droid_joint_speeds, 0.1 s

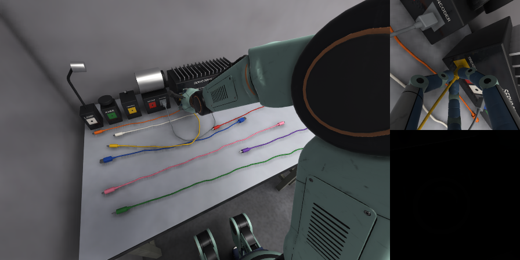R joints -2 4 116 -1 -10 60, 612 22 50, 82 3 -57, 32 -85 41, 8, tips 0 -11 146, 13 6 149, -9 3 146. Torso joints 45. Base. Camera 88 181 466, 62 -24 -75, -37 -93 0

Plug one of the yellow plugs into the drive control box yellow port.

[0.00, -0.01, 0.01, 0.00, 0.00, 0.00, 1.00, 0.000, 0.029, 0.010, 0.028, 0.029, 0.009, 0.020, 0.008, 0.009, 0.000, 0.000, 0.000, 0.00]
